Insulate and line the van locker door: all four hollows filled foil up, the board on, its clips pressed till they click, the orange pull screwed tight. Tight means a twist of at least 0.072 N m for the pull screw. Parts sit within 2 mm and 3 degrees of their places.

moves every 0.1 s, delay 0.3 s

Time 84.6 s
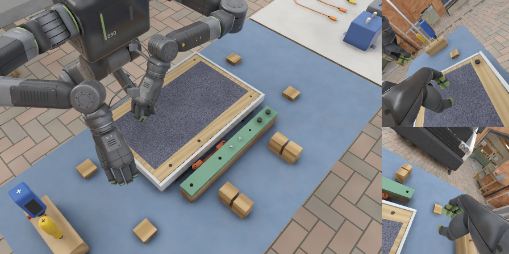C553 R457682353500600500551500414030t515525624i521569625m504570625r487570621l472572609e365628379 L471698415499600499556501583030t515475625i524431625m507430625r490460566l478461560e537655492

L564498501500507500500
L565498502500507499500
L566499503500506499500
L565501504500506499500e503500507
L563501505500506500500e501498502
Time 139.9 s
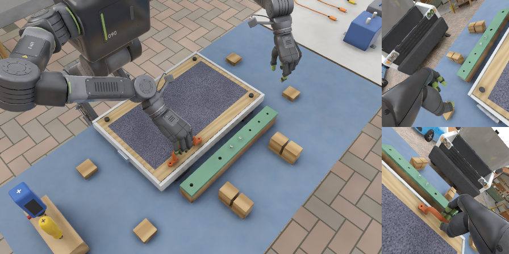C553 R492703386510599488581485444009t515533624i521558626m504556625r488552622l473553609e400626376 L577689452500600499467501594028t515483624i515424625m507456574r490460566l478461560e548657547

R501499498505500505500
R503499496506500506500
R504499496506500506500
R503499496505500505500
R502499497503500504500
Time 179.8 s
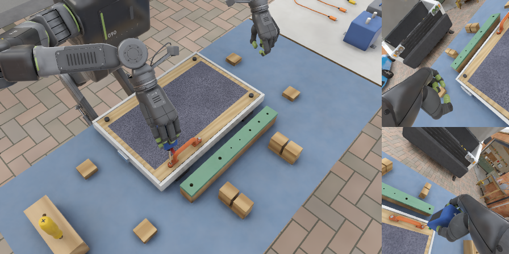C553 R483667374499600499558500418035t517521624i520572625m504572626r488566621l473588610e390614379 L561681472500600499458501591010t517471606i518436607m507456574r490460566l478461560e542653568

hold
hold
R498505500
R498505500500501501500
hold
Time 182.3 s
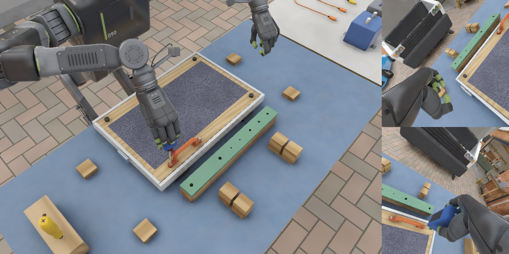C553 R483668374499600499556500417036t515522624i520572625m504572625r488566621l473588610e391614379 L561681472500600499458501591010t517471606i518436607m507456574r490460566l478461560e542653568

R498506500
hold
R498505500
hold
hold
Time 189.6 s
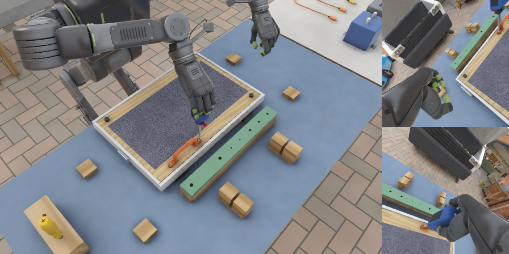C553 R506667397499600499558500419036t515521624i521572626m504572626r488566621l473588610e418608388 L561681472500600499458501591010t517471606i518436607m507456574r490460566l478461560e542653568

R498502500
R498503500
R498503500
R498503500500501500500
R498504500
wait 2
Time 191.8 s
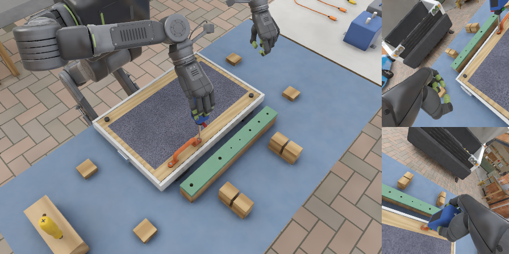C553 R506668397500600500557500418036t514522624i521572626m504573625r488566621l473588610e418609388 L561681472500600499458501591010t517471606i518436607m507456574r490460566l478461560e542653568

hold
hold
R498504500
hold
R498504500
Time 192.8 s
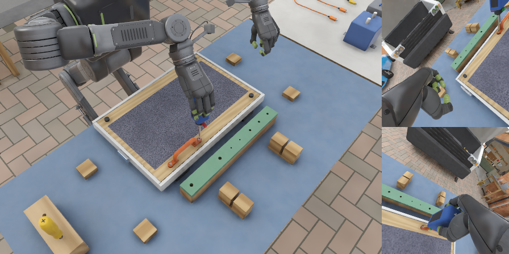C553 R506668397499600500556500417036t514522624i521572626m504573625r488566621l473588610e418609388 L561681472500600499458501591010t517471606i518436607m507456574r490460566l478461560e542653568

hold
hold
hold
hold
R498504500
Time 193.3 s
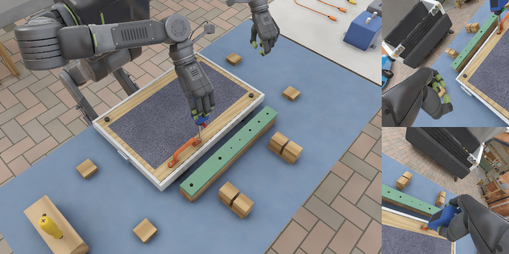C553 R506668397500600499555500417036t514522624i521572626m504573625r488566621l473588610e418609388 L561681472500600499458501591010t517471606i518436607m507456574r490460566l478461560e542653568

hold
hold
hold
R499505500
hold
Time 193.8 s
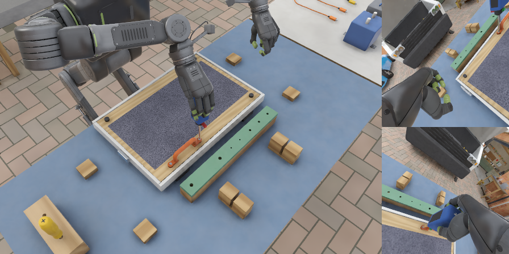C553 R506668397500600499555500417036t514522624i521572626m504573625r488566621l473588610e418609388 L561681472500600499458501591010t517471606i518436607m507456574r490460566l478461560e542653568

R498504500500501500500
hold
R498504499
hold
R499498500500500500500t507534488m500486496
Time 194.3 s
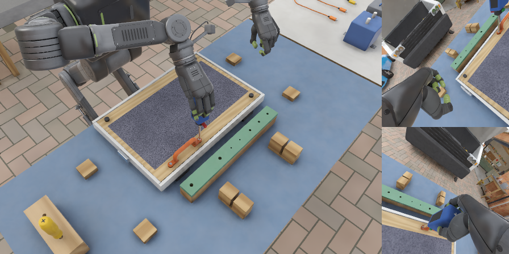C553 R506668397500600499555499416036t513522624i521572626m504573625r488566621l473588610e419609388 L561681472500600499458501591010t517471606i518436607m507456574r490460566l478461560e542653568

hold
Rt512534488
hold
Rt513535488m500484495
R498498500
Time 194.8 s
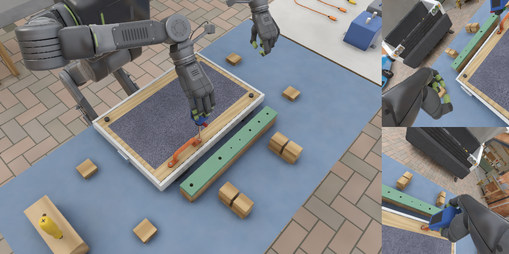C553 R506668397500600499556499417036t508522624i521571625m504574626r488566621l473588610e418609388 L561681472500600499458501591010t517471606i518436607m507456574r490460566l478461560e542653568

R498490500
R499479500
R499466499m500487496
R497453499t504536487m501488496
R486469493500505500500
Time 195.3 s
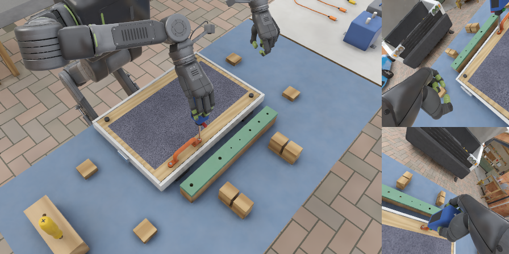C553 R506668397499600500556500417036t514521624i521571626m504573626r488565621l473588610e418608388 L561681472500600499458501591010t517471606i518436607m507456574r490460566l478461560e542653568

R476478482500509500500t498536487
R464489471501514500500
R453496464501517500500
R448500463500518501500e461501491
R447500464500518501500e461502493
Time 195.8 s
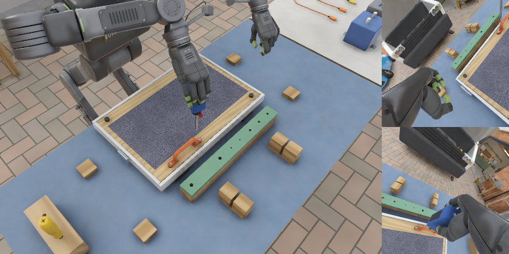C553 R499651392500600499547499412036t515521624i521572626m504572626r488565621l473588610e409603388 L561681473500600499458501591010t517471606i518436607m507456574r490460566l478461560e542653568

R448499463500519500500e461506493
R449499461500519500500e463509494
R448500459500519501500e464511495
R448500461500519501500t505535488m500487496e465511497
R447499463500519500500e467511499
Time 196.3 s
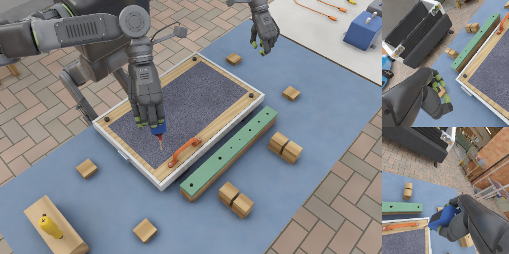C553 R469652369500600500511500401036t513522624i521572626m504573626r488565621l473588610e387606384 L561681472500600499458501591010t517471606i518436607m507456574r490460566l478461560e542653568

R444499465500520500500
R443499468500520501500
R442501470500520501500
R440502472500521501500
R439502475500522501500e471516505
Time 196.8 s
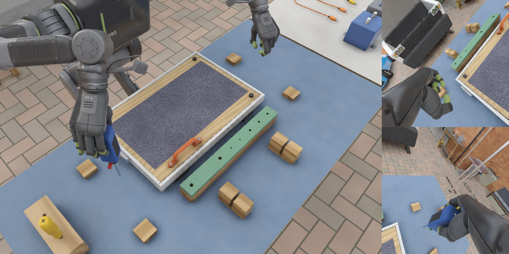C553 R440653349500600501474501403036t514522624i521572626m504573626r488565621l473588610e368613383 L560681472500600499458501591010t517471606i518436607m507456574r490460566l478461560e542653568

R439503477500521502500e473516506
R441504479500521502500e476517506
R452507483500518502500e482514505
R467510487499513501500
R482512492499508501500
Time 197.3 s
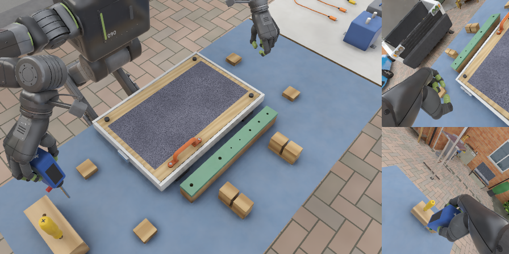C553 R411655336499600502442501418036t514522624i521572626m504573626r488565621l473588610e352623386 L560681472500600499458501591010t517471606i518436607m507456574r490460566l478461560e542653568

R493514498
R499509501
hold
hold
hold
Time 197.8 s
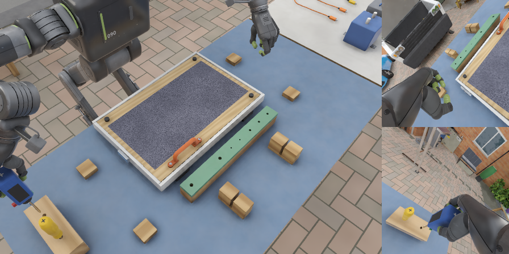C553 R398663331498600502429500430036t514522624i521572626m504573626r488565621l473588610e348628386 L560681472500600499458501591010t517471606i518436607m507456574r490460566l478461560e542653568

hold
hold
R501497502
hold
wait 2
R500499503500502499500
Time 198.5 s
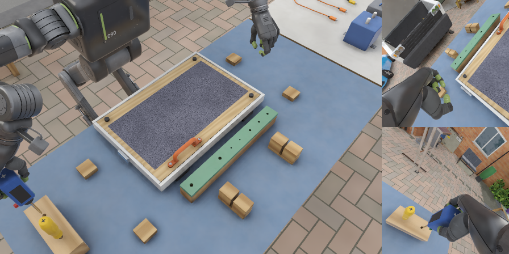C553 R398663331498600501429500430036t514522624i521572626m504573626r488565621l473588610e348628386 L560681472500600499458501591010t517471606i518436607m507456574r490460566l478461560e542653568

R499501503499503499500
R499502503
R500502502
R500502501
R500502501
R499502501
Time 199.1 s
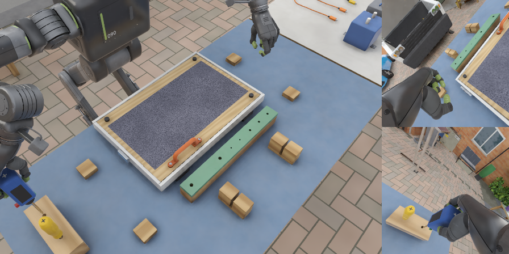C553 R398664332499600501427500431036t514522624i521572626m504573626r488565621l473588610e348629386 L560681472500600499458501591010t517471606i518436607m507456574r490460566l478461560e542653568

R499502501
R500502501
R500501501
hold
R500498501
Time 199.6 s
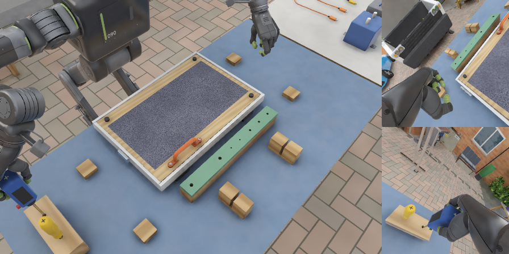C553 R398667332499600501427500431036t514522624i521572626m504573626r488565621l473588610e348630386 L560681472500600499458501591010t517471606i518436607m507456574r490460566l478461560e542653568

hold
hold
R500508502
R500518502
R499524500
R499525499
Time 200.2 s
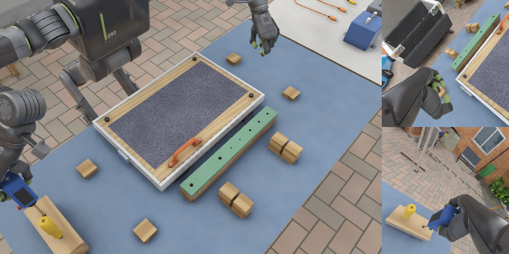C553 R398670332499600501427500431036t514522624i521572626m504573626r488565621l473588610e347631386 L560681472500600499458501591010t517471606i518436607m507456574r490460566l478461560e542653568

R499520501t505535487
R500512502
R500505501
R500500501
hold
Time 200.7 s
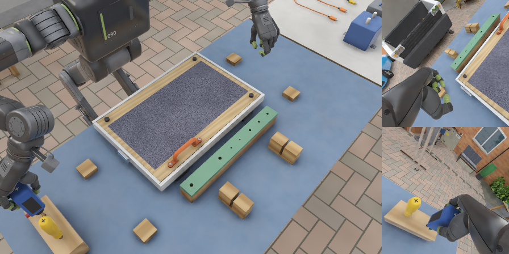C553 R398681332499600501427500431036t515522624i521572626m504573626r488565621l473588610e346634386 L560681472500600499458501591010t517471606i518436607m507456574r490460566l478461560e542653568

hold
R500498501t502518496i500489498m500494499
Rt499500500i500499500m500499500l500501500
Rt500499500i500501500m500501500r500501500
Rt500499500i500501500m500502500r500502500l500502499
Rt500499500i500502500m500502500r500503500l500502499
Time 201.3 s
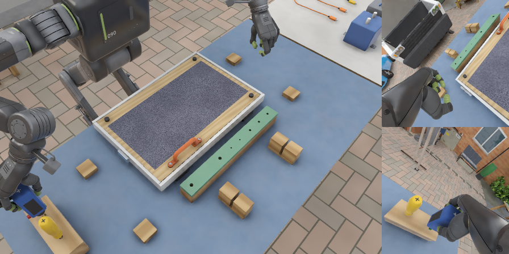C553 R398682331499600501427500431037t516521624i521573626m504573626r488565621l473588610e347635386 L560681472500600499458501591010t517471606i518436607m507456574r490460566l478461560e542653568

Rt500498500i500502500m500503500r500504500l500503499
Rt500492499i500508499m500507499r500512500l500508497
Rt500488499i500512499m500512499r500513501l500512495
Rt500485500i500515500m500515500r500518500l500511494
Ri500510500m500510500r500515500
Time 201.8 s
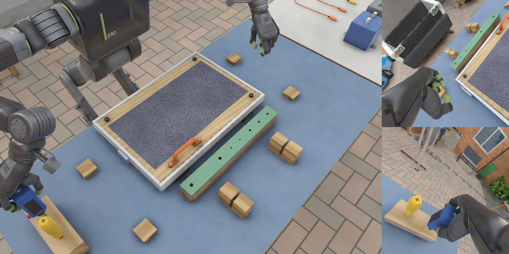C553 R398681332499600501427500431051t515514624i521580625m504580626r488575622l473595607e347634386 L560681472500600499458501591010t517471606i518436607m507456574r490460566l478461560e542653568

Rl499505497
Rl499502500
Rl500499501
R500498501
Rl500498501
